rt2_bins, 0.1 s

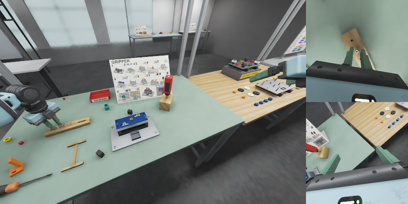R 517 -423 315, 71 -10 -70, -15 -99 0, 110. L 525 516 43, 0 0 -100, 96 -26 0, 22. Base. Head 0 40. Camera 191 0 489, 76 0 -64, 0 -100 0

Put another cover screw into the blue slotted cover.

0 128 128 128 128 128 128 0 128 128 128 128 128 128 255 128 128 128 128 128
